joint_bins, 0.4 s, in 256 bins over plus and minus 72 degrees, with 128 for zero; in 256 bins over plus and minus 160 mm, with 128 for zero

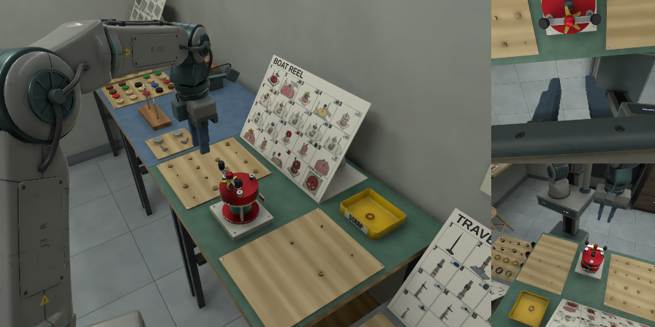R joints -66 25 -17 83 7 74 36, 372 429 267, -1 -1 -100, 21 -98 1, 29. Torso joints 480. Camera 266 -257 731, 23 76 -61, 94 -33 -5

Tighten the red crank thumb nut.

done
